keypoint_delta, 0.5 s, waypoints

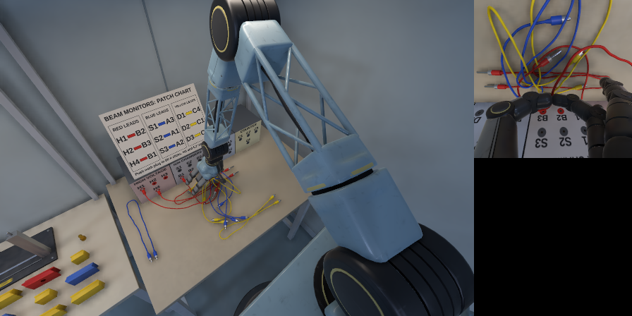R -145 860 630, -21 96 17, -80 -7 -59, 0, tips 0 -13 158, 30 95 176, 0 7 161, -30 95 177. Camera 952, 0 75 67, 100 0 0

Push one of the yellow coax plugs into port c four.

R464323432507500507498499505t500517489i500500500m500475481r500500499
